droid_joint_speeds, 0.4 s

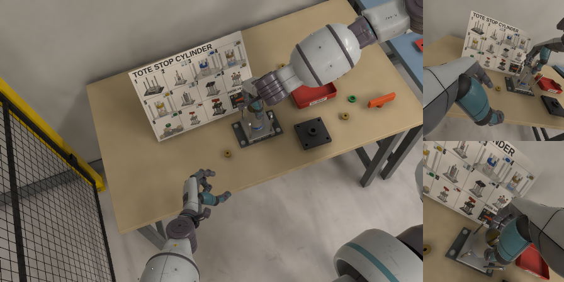R joints 126 19 -115 100 63 -70 104, 745 57 143, -9 4 -99, 97 -23 -10, 50, tips 21 22 153, 34 92 154, 9 92 154. L joints -9 97 2 120 -11 6 148, 575 315 140, 3 -76 -64, -100 -3 0, 42, tips 21 -15 153, 21 -101 154, 8 -54 93. Torso joints 452. Base. Camera 121 444 1350, 44 -14 -89, -52 -85 -12

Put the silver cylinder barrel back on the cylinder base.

[-0.02, 0.00, 0.00, 0.00, -0.02, 0.00, 0.01, 0.71, 0.000, 0.000, 0.000, 0.000, 0.000, 0.000, 0.000, 0.000, 0.000, 0.02, 0.00, -0.02, 0.00, 0.00, 0.00, 0.00, 0.64, 0.000, 0.000, 0.000, 0.000, 0.000, 0.000, 0.000, 0.000, 0.000, 0.000, 0.000, 0.000, 0.000]
